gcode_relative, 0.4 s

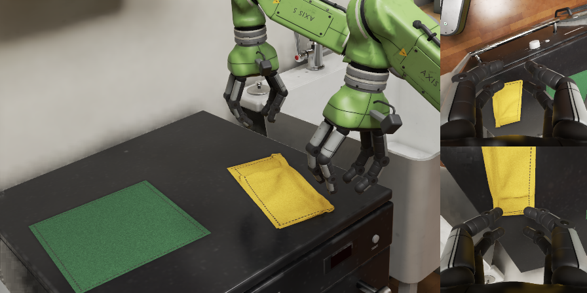R 635 -327 975, 0 0 -100, 93 38 0, 30, tips 19 -23 146, 18 23 147, -18 23 147, -18 -23 147. L 491 -58 981, 23 11 -97, 88 41 25, 31, tips 19 24 146, 18 -23 146, -18 -23 147, -18 23 147. Camera 547 741 1452, 14 -88 -45, -99 -11 -10

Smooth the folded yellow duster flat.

M2
